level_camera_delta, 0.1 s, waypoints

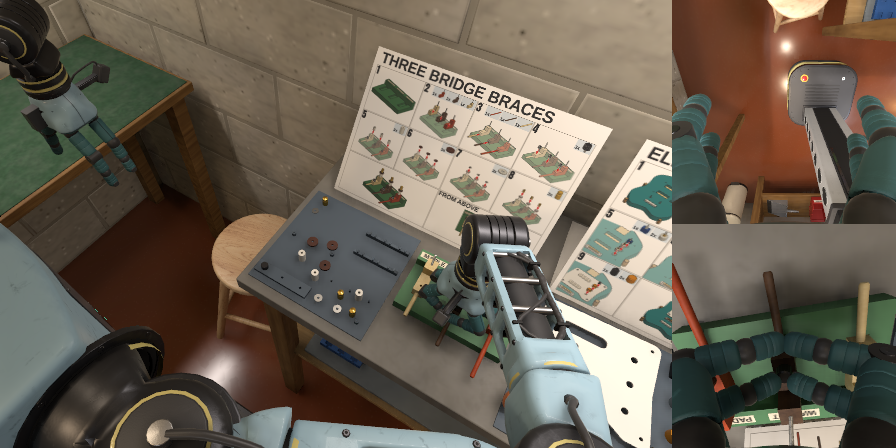R 214 664 299, 0 100 -1, -76 1 66, 0, tips 19 -6 108, 19 7 108, -19 10 109, -19 -10 109. L -392 506 500, 0 100 0, 86 0 -52, 112, tips 19 66 131, 19 -66 131, -19 -66 131, -19 66 131. Base. Camera 1553, 2 81 59, 100 -2 0

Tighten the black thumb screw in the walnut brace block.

R494501508500564500500t500502498i500496497m500493495r500507495 L500500500500500500500 B500500500
